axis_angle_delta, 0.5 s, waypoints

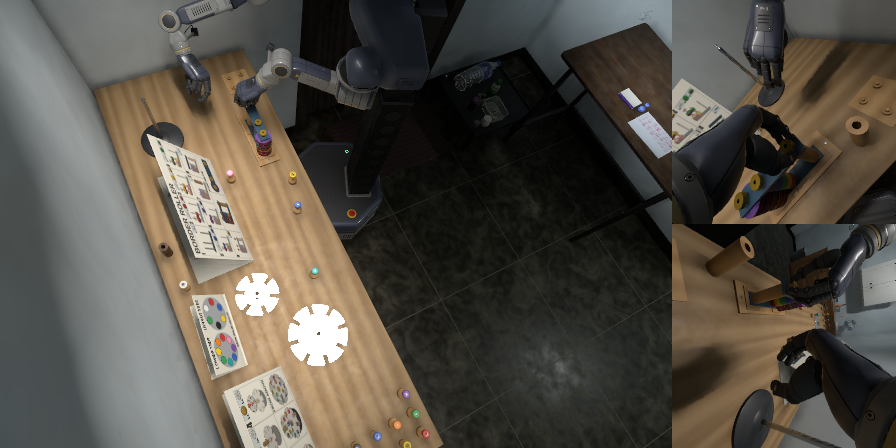R 583 -8 134, 25 44 -86, -86 50 0, 32, tips 15 23 124, 24 70 125, 6 71 126, -10 40 66, -22 39 60. L 397 22 139, -1 0 -100, -100 -8 1, 16, tips 16 -32 124, 24 -63 125, 6 -63 125, -10 -41 58, -21 -40 53. Base. Camera 304 948 1393, -14 -34 -93, -99 6 13

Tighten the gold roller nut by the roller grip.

right position: 0.1 0.1 0.0; gripper: 3.2; thumb: 0.0 0.0 0.0; middle: 0.0 0.0 0.0; little: 0.0 0.0 0.0
left position: 0.1 0.3 0.0; rotation: -0.01 0.00 -1.00 57.0; gripper: 0.1; thumb: -0.1 -1.5 -0.4; index: -0.1 0.7 -0.3; middle: -0.1 0.6 -0.2; ring: -0.1 -0.3 -0.3; little: 0.0 -0.1 -0.2
base: 0.0 0.0 0.0
